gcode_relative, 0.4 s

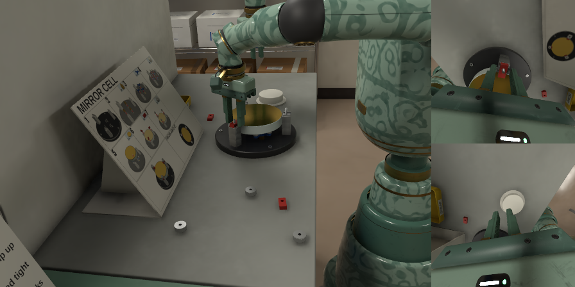R 382 -332 160, 0 0 -100, -97 -26 0, 16. L 489 7 94, 0 0 -100, 71 -70 0, 29. Base. Camera 553 1042 587, -1 -88 -48, -100 5 -8

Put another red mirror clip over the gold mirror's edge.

T2 G91 G1 X0.0 Y0.4 Z4.6 A0.0 B0.0 C0.0 S24.5
